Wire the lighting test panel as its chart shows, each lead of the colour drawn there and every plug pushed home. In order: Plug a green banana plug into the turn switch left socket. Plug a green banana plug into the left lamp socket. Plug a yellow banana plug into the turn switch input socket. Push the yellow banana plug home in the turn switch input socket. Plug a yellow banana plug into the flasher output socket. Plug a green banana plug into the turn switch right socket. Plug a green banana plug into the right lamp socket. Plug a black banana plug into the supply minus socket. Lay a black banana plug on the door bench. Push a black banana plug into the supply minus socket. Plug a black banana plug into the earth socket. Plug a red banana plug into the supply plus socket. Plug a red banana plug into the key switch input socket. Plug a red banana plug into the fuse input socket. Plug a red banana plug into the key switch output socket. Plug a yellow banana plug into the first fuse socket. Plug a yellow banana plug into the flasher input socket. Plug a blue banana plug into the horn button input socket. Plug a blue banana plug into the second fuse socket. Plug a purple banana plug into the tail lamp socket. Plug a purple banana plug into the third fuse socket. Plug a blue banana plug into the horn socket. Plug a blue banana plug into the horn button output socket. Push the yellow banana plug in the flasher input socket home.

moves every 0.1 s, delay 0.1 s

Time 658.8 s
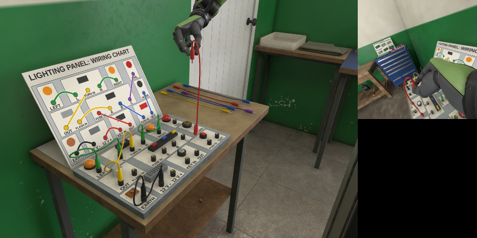C528 R509552451522563425404502473000t515537624i516559626m507545563r490543555e575476502

hold
hold
hold
hold
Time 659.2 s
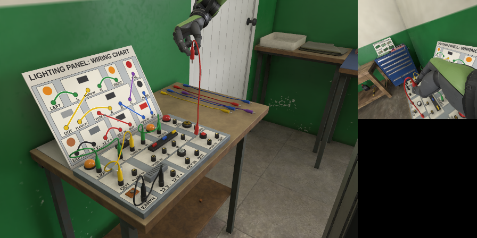C528 R509552451522563425404502473000t515537624i516559626m507545563r490543555e575476502

hold
hold
hold
hold
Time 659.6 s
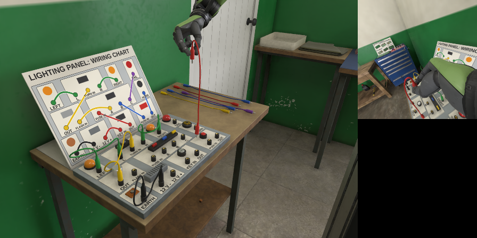C528 R509552451522563425404502473000t515537624i516559626m507545563r490543555e575476502

hold
hold
hold
hold
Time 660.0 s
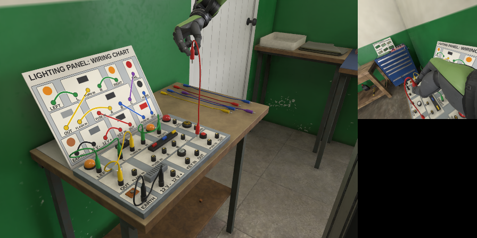C528 R509552451522563425404502473000t515537624i516559626m507545563r490543555e575476502

hold
hold
hold
hold
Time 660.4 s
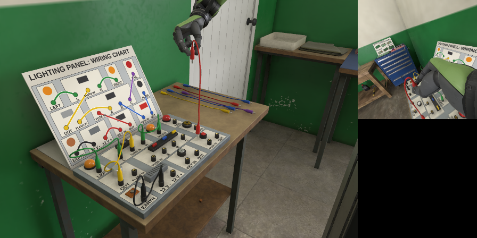C528 R509552451522563425404502473000t515537624i516559626m507545563r490543555e575476502

hold
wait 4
R501501500
R502503500501501500500
R503505501501502499500
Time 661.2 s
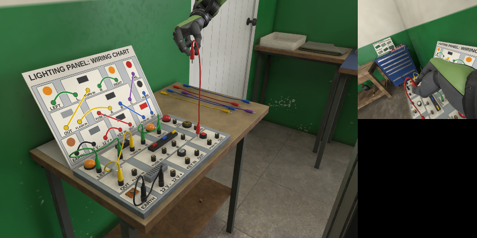C528 R509552451522563425404502473000t515537624i516559626m507545563r490543555e575476502

R504506501501502499500
R505507501501502499500
R505507501501503499500
R504507502501503499500
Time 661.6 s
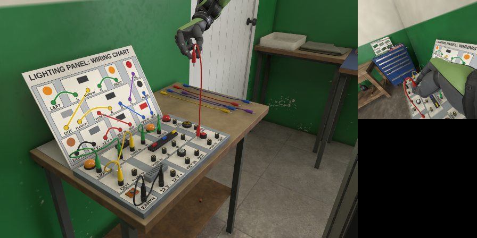C528 R511555451521563426403503476000t515537624i516559626m507545563r490543555e576477503

R503507501501503499500
R496506497500506501500
R488504493500510504500
R483503491500513505500
